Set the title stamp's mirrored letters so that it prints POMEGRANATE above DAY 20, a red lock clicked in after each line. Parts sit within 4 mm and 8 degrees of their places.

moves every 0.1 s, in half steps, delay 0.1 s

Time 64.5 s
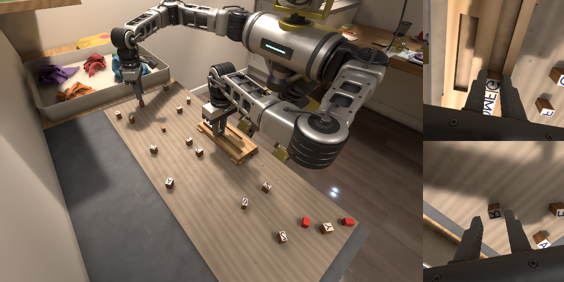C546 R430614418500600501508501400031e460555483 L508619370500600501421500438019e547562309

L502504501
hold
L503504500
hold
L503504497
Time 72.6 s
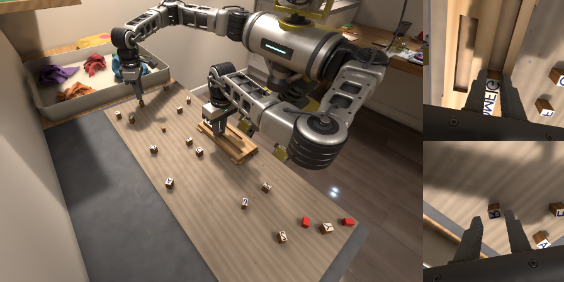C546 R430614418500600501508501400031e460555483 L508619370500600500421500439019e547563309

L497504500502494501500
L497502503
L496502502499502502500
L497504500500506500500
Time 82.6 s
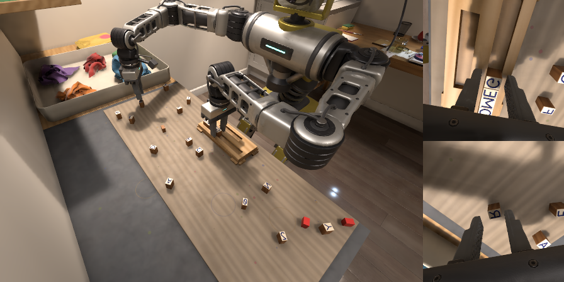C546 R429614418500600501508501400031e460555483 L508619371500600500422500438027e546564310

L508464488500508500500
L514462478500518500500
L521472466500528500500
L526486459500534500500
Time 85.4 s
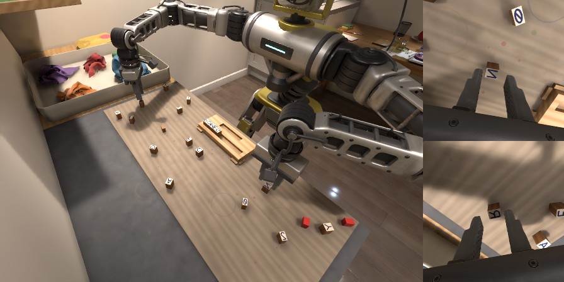C546 R429614418500600501508501400031e460555483 L540615318500600501431499572031e607561292

R500514500
R501528498500502500500
R500534500
R500534500
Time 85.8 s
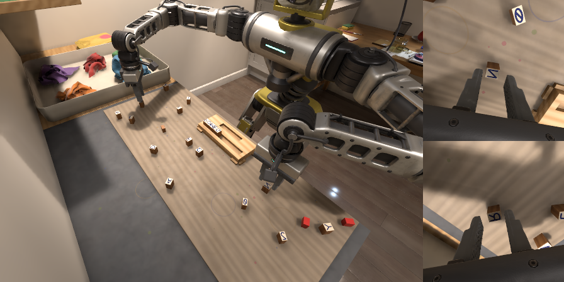C546 R430617418500600501507501400031e460556483 L540615318500600501431499573031e608561292

R500526500
R500516500
hold
hold
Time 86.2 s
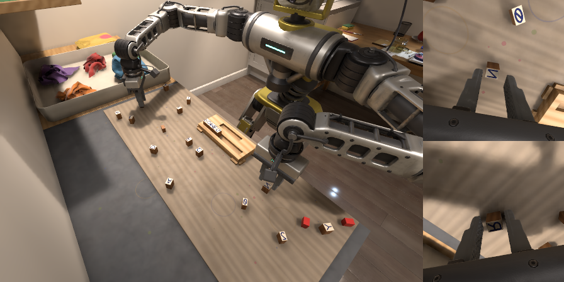C546 R430622418500600501507501400031e459558483 L540615318500600501431499573031e608561292

R500500500500500500469
hold
hold
hold
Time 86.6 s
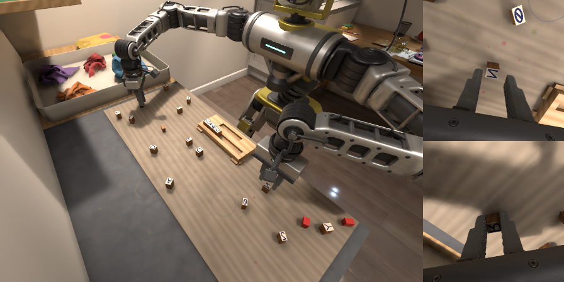C546 R430622418500600500507500400019e459558483 L540615318500600501431499573031e608561292

hold
hold
R500488500
R502474501
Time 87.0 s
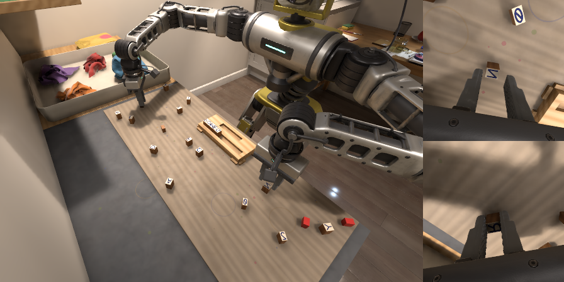C546 R430622418500600501507501400019e459558483 L540615318500600501431499573031e608561292

R500458500
R504450498500502500500
R520450488500508500500
R539456475500514500500
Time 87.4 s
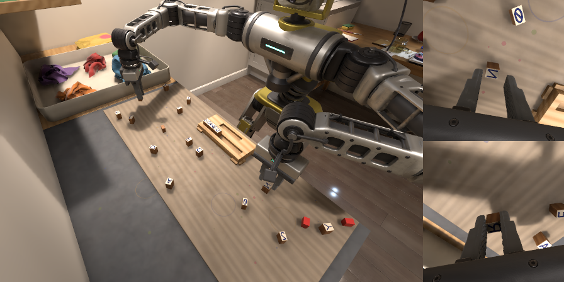C546 R430613418500600500505500400019e460556484 L540615318500600501431499573031e608561292

R559470461500520500500
R576486454500524500500
R581496451498526499500e490490471
R580500449498528499500 Le500496500
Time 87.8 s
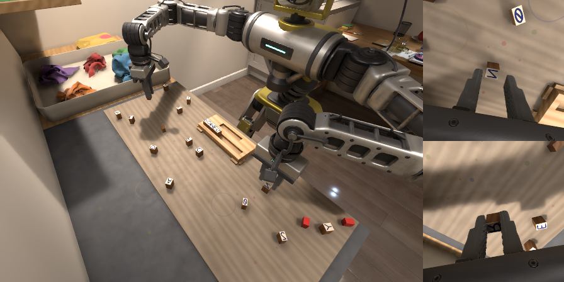C546 R444607409499600500489500401019e459554481 L540615318500600501431499573031e608561292

R581500448500528500500 L500498500
R584502448500528500500
R582502449498528499500
R581500448498528499500
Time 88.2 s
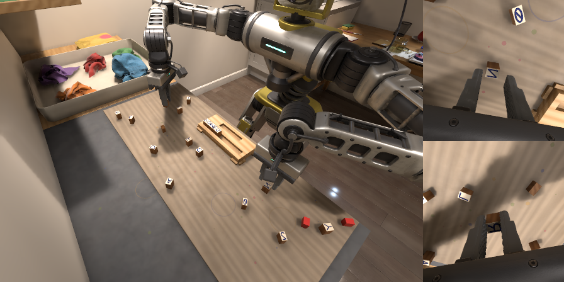C546 R462608397499600501469500405019e456551471 L540615318500600501431499573031e608561292

R582500449498528499500
R582500449500528500500
R581500451500528500500
R581502451498528499500
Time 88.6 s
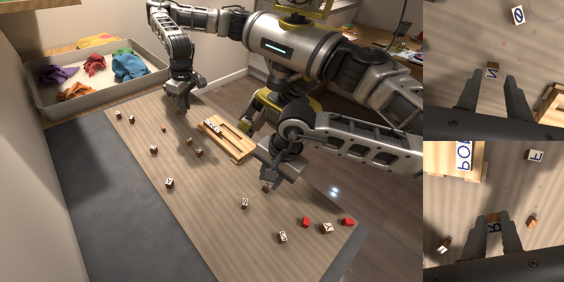C546 R480608386499600501449500414019e454550455 L540615318500600501431499573031e608561292

R582502449498528499500
R582500449500528500500e519488409
R581502448500528500500
R578506451498526499500
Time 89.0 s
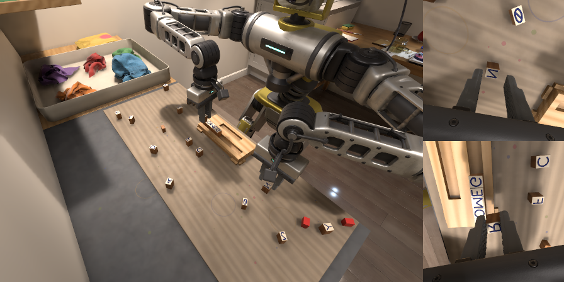C546 R498608375499600501432500426019e456548435 L540615318500600501431499573031e608561292

R565518461498522499500
R549532470498518499500
R525534482
R507528495500502500500
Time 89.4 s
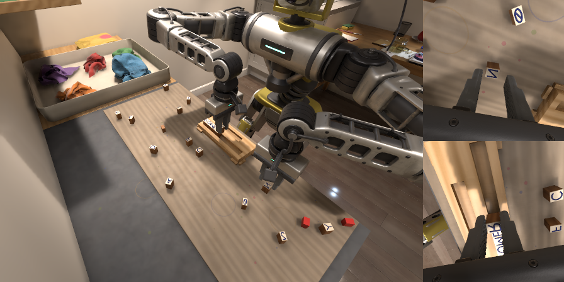C546 R511613367500600500422500438019e462550419 L540615318500600501431499573031e608561292

R499516502
hold
R500500500
R500500500
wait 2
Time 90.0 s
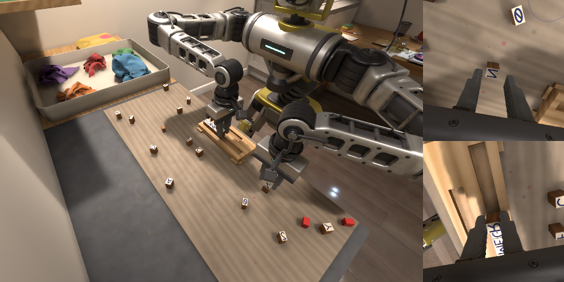C546 R511616366500600500422500438019e462552418 L540615318500600501431499573031e608561292

hold
R500502500
R500504500
R500506500
hold
R500504500
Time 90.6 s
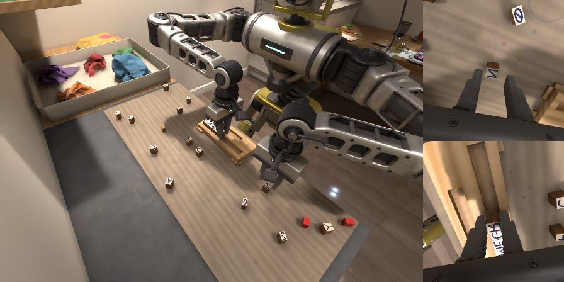C546 R511617366500600500422500438019e462552418 L540615318500600501431499573031e608561292

R500504500
R500506500
R500508500
R500508500
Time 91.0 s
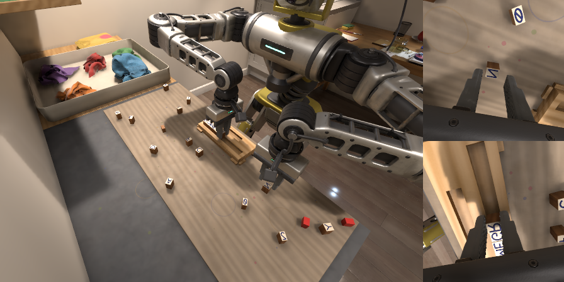C546 R511618366500600500422500438019e462553418 L540615318500600501431499573031e608561292

hold
R502502501
R500502503
hold
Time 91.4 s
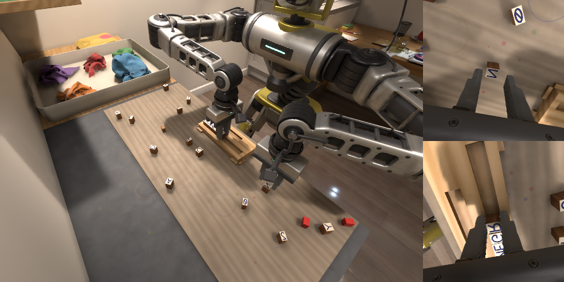C546 R511619366499600500422500438019e462553418 L540615318500600501431499573031e608561292

R499500502
R499500502
R499500502
R499500502
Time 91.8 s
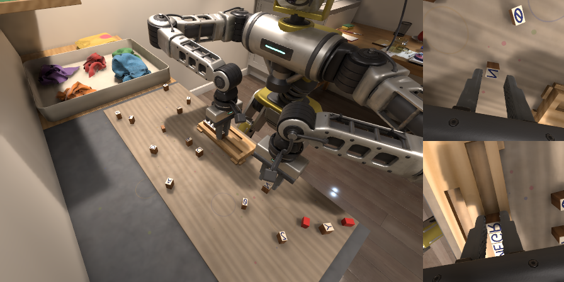C546 R511619367500600500422500438019e462553418 L540615318500600501431499573031e608561292

R499500502
R499500502
R499500502
R499500502
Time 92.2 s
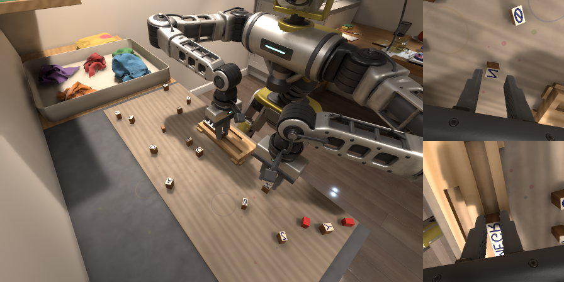C546 R511619367500600500422500438019e462553419 L540615318500600501431499573031e608561292

R497500503
hold
hold
R497500503
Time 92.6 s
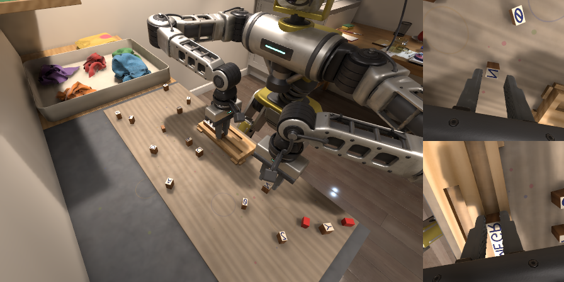C546 R511619367500600500422500438019e462553419 L540615318500600501431499573031e608561292

hold
R497500503
hold
hold
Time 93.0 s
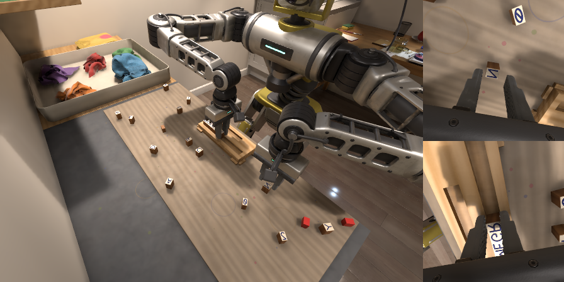C546 R511619367500600500422500438019e461553419 L540615318500600501431499573031e608561292

R500500500
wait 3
R499500502
hold
R499500502500500500515
R499500502500500500508
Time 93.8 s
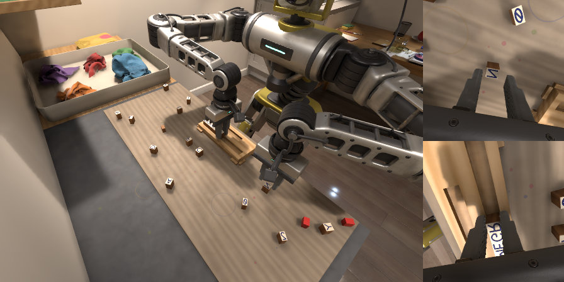C546 R511619367500600500422500438019e462553419 L540615318500600501431499573031e608561292

R499494502
R500482500
R495470506
R485460521
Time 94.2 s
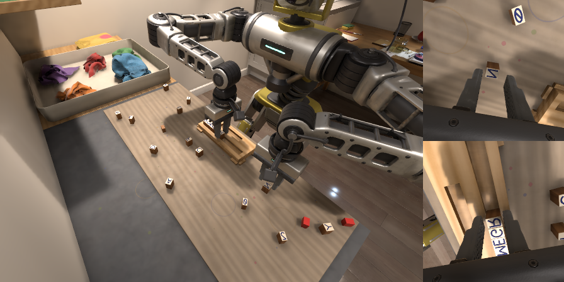C546 R511617368500600500422500438027e461553420 L540615318500600501431499573031e608561292

R469464539
R454480561500498500500
R444492573500496500500
R441498579
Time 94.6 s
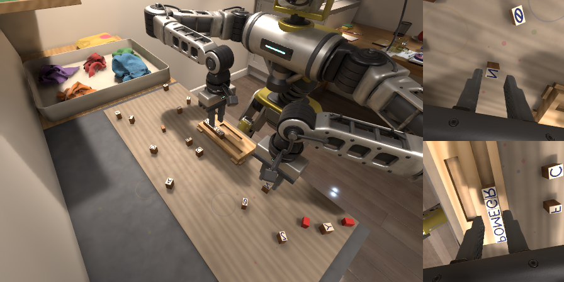C546 R504610376500600500422500437027e457549431 L540615318500600501431499573031e608561292

R441500579503496500505
R441500579
R441500579500496500500
R441500579e514504617
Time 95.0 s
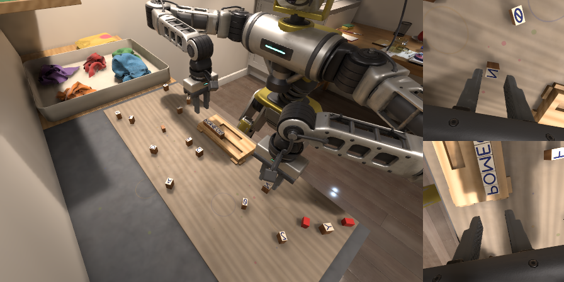C546 R491610394500600500424500435032e454551455 L540615318500600501431499573031e608561292

R443500577502498501500
R443500577502496501500
R441500579
R441502579503496500500
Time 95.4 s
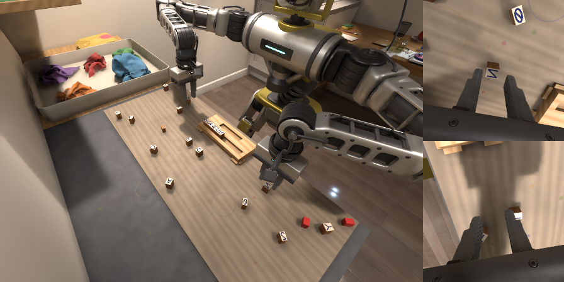C546 R479610411500600500426499433032e459553480 L540615318500600501431499573031e608561292

R440500577
R440500577500498500500
R440498577500496500500
R440498577
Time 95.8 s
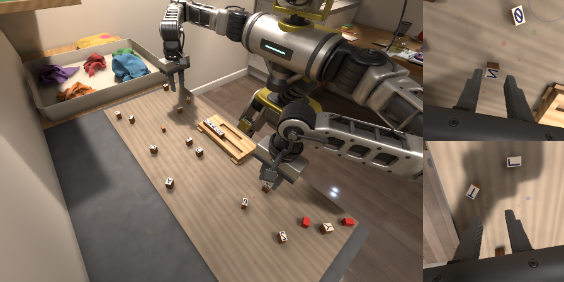C546 R466610428500600500427500432032e470556501 L540615318500600501431499573031e608561292

R441502576502496501500
R444510576
R458518559
R477522530
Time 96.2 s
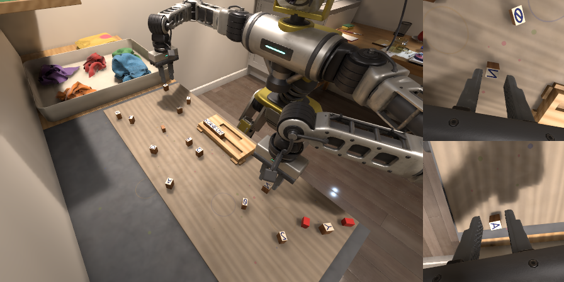C546 R453611446500600500429500430032e482558512 L540615318500600501431499573031e608561292

R491520511502498501500
hold
hold
hold
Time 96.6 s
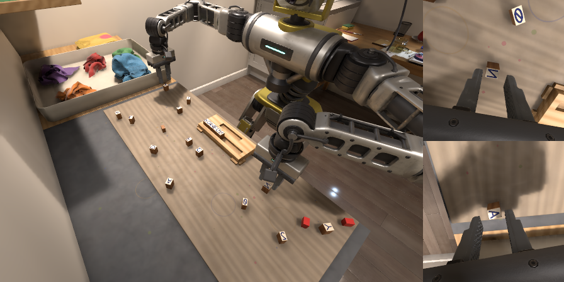C546 R450614450500600500430500429032e484559513 L540615318500600501431499573031e608561292

R501512498
R500526497500502500500
R500532497
R498530499
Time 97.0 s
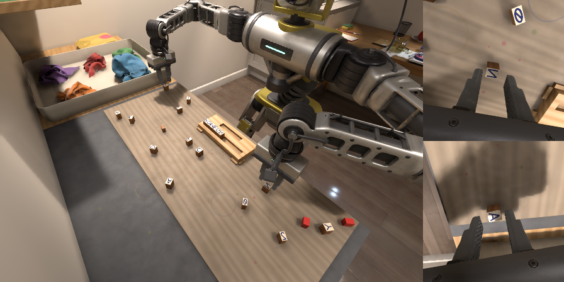C546 R450617450500600500429500429032e484559513 L540615318500600501431499573031e608561292

R500524500
R502516501
hold
hold
